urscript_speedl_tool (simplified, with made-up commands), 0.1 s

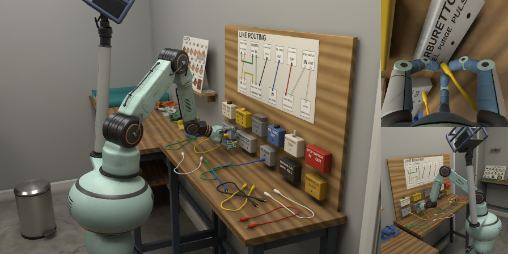R 205 668 1895, 86 45 24, -43 89 -12, 22, tips 0 -19 133, 17 8 132, -17 10 132. Base. Camera 714, -1 29 96, 100 2 0

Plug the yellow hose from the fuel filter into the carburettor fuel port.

speedl(in_tool([0.003, 0.018, -0.018, 0.48, -0.18, -0.01]), a=5)
rq_move(215)
set_thumb([0.000, 0.000, 0.000])
set_index([0.000, 0.000, 0.000])
set_middle([0.000, 0.000, 0.000])
set_base([0.000, 0.000, 0.00])
